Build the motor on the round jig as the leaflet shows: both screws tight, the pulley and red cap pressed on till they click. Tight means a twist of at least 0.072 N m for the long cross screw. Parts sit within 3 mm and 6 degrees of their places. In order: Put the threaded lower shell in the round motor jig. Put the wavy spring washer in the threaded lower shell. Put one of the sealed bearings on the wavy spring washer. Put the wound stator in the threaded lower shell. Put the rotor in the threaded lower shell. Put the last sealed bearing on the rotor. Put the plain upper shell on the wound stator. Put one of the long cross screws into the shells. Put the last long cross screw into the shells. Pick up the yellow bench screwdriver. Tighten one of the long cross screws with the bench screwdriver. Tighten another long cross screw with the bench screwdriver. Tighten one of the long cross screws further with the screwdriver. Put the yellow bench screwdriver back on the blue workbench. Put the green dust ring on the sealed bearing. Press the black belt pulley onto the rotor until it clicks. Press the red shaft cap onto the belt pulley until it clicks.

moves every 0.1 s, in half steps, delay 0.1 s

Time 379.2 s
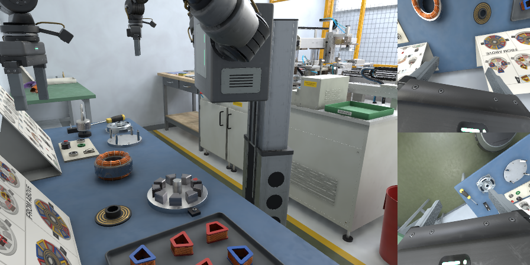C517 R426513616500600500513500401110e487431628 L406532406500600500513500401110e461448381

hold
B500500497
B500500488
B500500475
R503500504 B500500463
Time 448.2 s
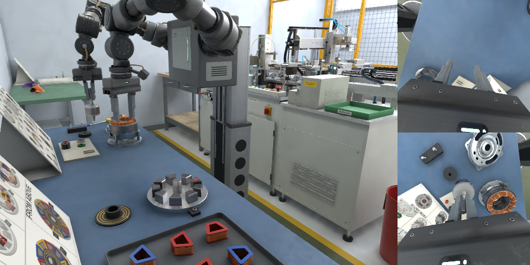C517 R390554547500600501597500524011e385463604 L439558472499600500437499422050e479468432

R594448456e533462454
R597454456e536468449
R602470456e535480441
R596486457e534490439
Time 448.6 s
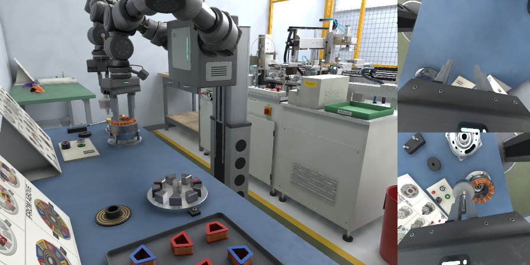C517 R407546540500600501597500524011e390458597 L438558472499600500437499422050e479468432

R582502463e529500443
R558506474e522506457
R532502485e512504477
R513498496e507498490
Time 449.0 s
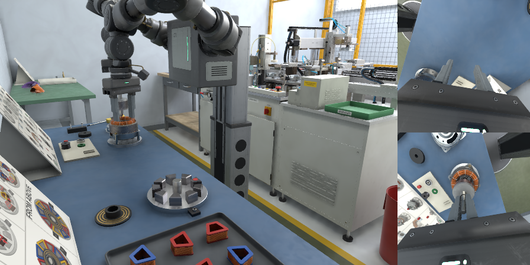C517 R422547533500600501597499524011e396458585 L439558472499600500437499422050e479468432

Re503496499
hold
hold
hold
hold
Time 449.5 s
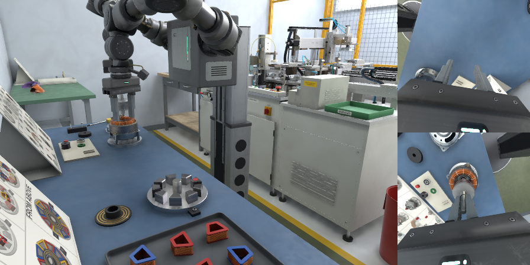C517 R422547533500600501597499524011e396458584 L438558472499600500437499422050e479468432

R499520502
R498544504497500501500
R498556504
R499546502
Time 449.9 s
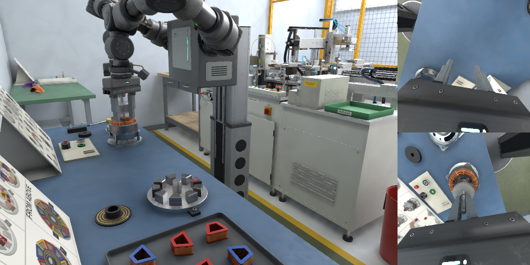C517 R422554533500600500597500524011e394464583 L439558472499600500437499422050e479468432

R499536502e497526489
R502526501e499516493
R502512501e500508496
Re501500498
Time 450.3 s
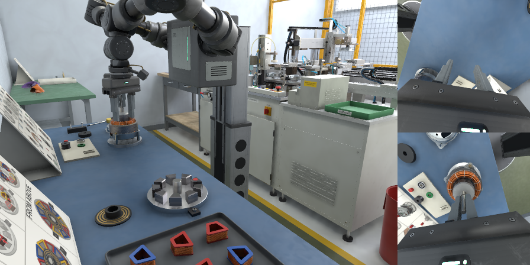C517 R421561533500600500597500524011e393468582 L438558472499600500437499422050e479468432

hold
hold
hold
R502506501
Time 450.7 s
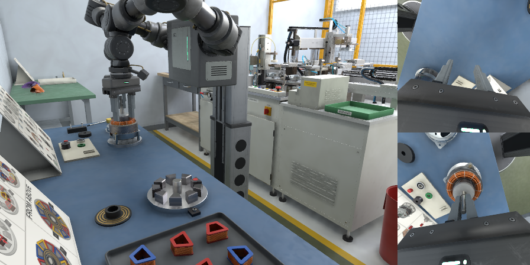C517 R421562533500600500597500524011e393468582 L438558472499600500437499422050e479468432

R502518501
R501524503
R499524502
R500524500
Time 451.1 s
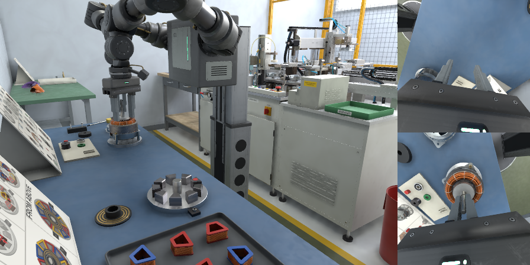C517 R421566533500600500597500524011e393471581 L438558472499600500437499422050e479468432

R502522501
R502512501
hold
hold
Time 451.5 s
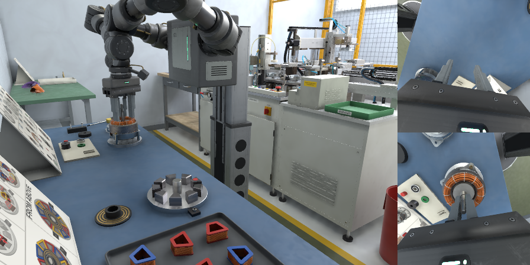C517 R421570533500600500597500524011e392475580 L439558472499600500437499422050e479468432

R500496500
R500500500500498500521
hold
hold
hold
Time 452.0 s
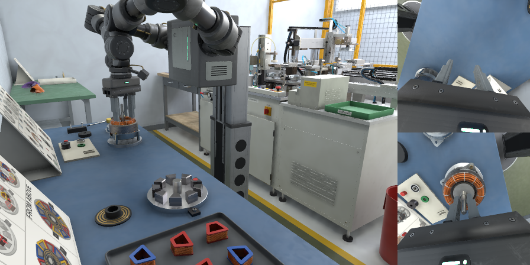C517 R421570533500600500597500525031e392475580 L439558472499600500437499422050e479468432

hold
hold
R499474502
R499444502e507454513
R497418501e510434519
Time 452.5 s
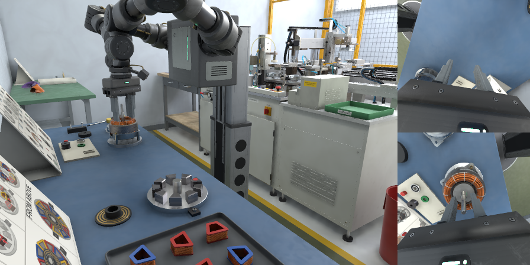C517 R421569533500600500597500525032e393474580 L439558472499600500437499422050e479468432

R488412501500500500512
R454442497
R422488494
R410534492
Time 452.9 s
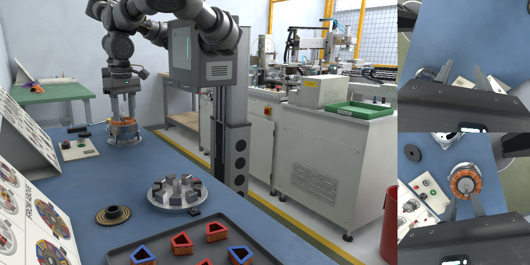C517 R416554532500600499597501525040e393463586 L439558472499600500437499422050e479468432

R414562492
R420574493
R427576494e487552495
R427576494e490550493
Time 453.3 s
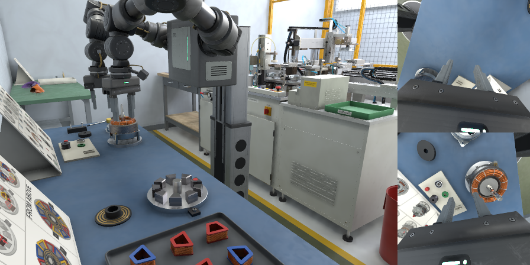C517 R399565531501600500597499525044e389473586 L438558472499600500437499422050e479468432

R427578494
R427576494
R431572494
R445556494
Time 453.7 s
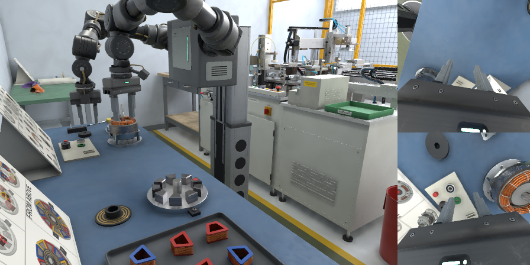C517 R386579530501600500597499525044e388481585 L439558472499600499437499422050e479468432

R463540497
R483522498
R494508499
hold
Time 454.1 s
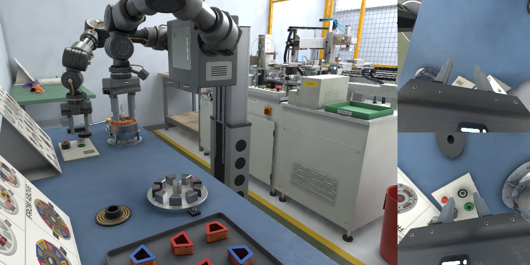C517 R378587529500600500597500525044e388488583 L439558472499600500437499422050e479468432

hold
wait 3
R500516500
R499534502
R499544502500502500500
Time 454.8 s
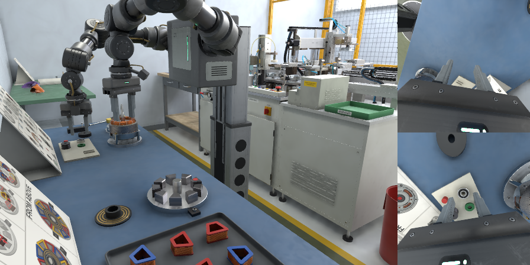C517 R377588529500600500597500525044e388489583 L439558472499600500437499422050e479468432

R498540499
R499524497
hold
R500500500
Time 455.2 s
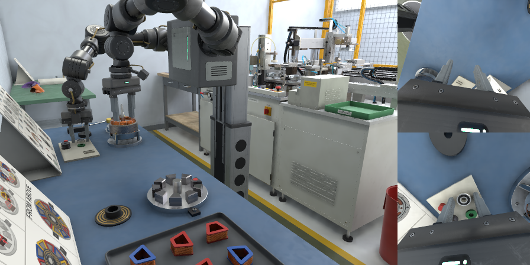C517 R377596529500600500597500524044e389495581 L438558472499600500437499422050e479468432

R502500501500500500460
R499500502500500500460
R500500500500500500460
R500500500500500500463
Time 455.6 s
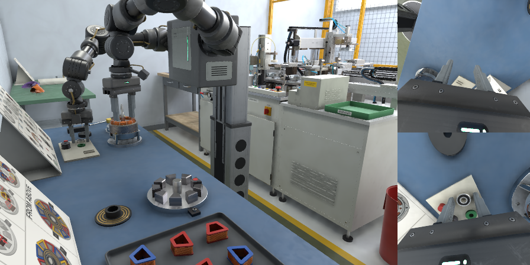C517 R377596529500600500597500524031e389495581 L439558472499600500437499422050e479468432

hold
hold
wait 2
R504472502
R511446501e500450504
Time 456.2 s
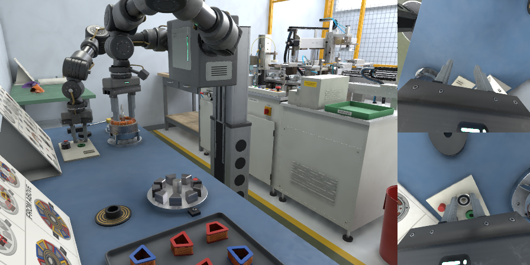C517 R377596529500600500597500524030e388494582 L439558472499600500437499422050e479468432

R530424502e499432511
R551420506e499434515
R566418507e500440518
R571418507
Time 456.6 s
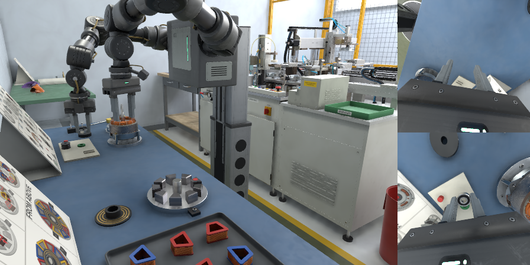C517 R384581529499600499597501524030e388481585 L439558472499600500437499422050e479468432

R575420507
R575420507
R575424507
R577426508
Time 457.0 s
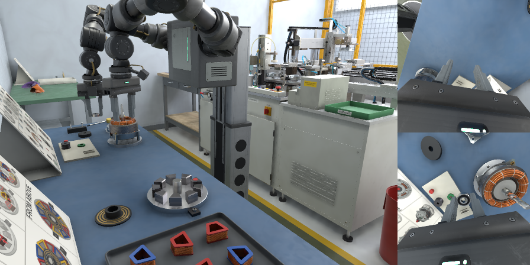C517 R399565531499600499597501524030e390470587 L439558472499600500437499422050e480468432

R582436506
R586450508
R578472506e520474483
R562486507
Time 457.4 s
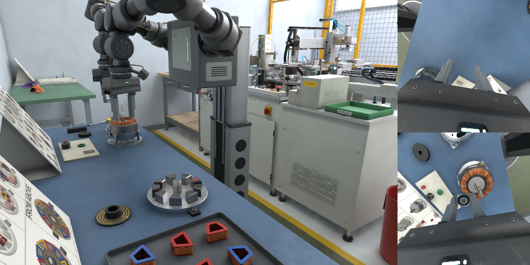C517 R413555532499600499597501524030e393464586 L439558472499600500437499422050e480468432

R537496503
hold
hold
hold
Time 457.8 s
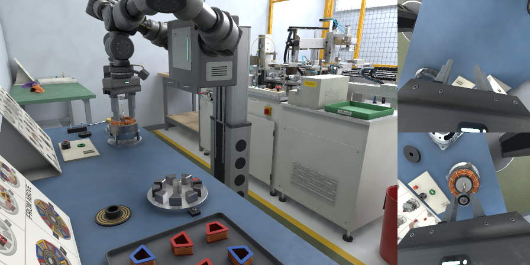C517 R422553533500600500597500524030e395462584 L439558472499600500437499422050e479468432

hold
hold
hold
R499518502
R498536504501498498500
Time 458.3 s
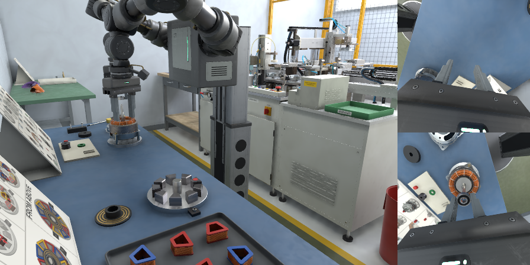C517 R421553533500600500597500524030e394462584 L439558472499600500437499422050e479468432

R501544503
R500542500500500500500
R502540501
R502536501
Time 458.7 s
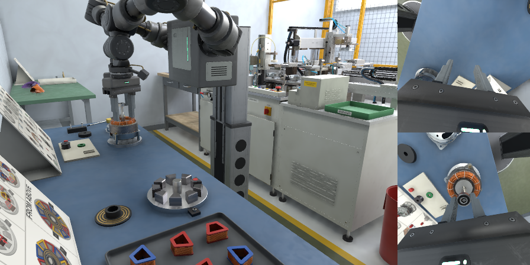C517 R421562533500600500597500524030e393469582 L438558472499600500437499422050e479468432

R500524500
R498514499
hold
R502504501
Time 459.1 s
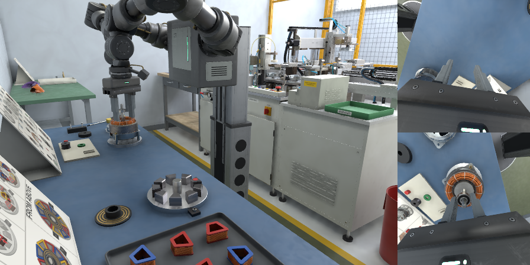C517 R421566533500600500597500524030e393472581 L439558472499600500437499422050e479468432

hold
R504506502
R501508503
R498508504
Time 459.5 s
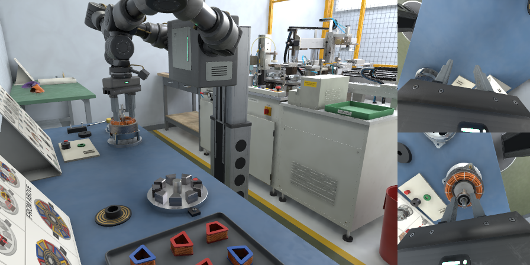C517 R421566533500600500597500524030e393472581 L439558472499600500437499422050e479468432

R496508503
R497502501
R500502500
R502502501
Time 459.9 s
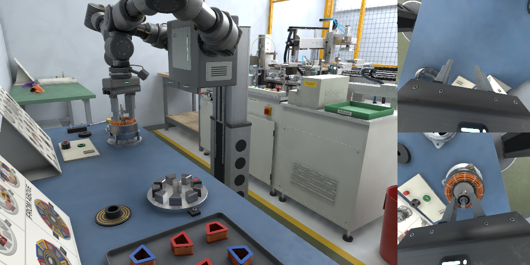C517 R421567533500600500597500524030e392473581 L439558472499600500437499422050e479468432

hold
hold
hold
R500514500
